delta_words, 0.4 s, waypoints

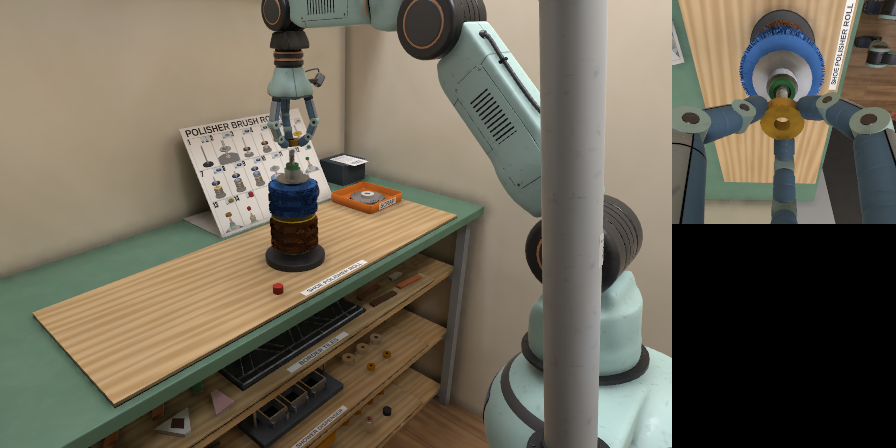R -93 243 1012, 1 100 0, 34 0 -94, 26, tips 0 -23 146, 18 9 146, -18 11 146. Base. Camera 535, 0 40 92, 100 0 0

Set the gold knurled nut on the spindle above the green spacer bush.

R down 35 tipaway 0 close 15t500520490i476486485m524483484 B500500500
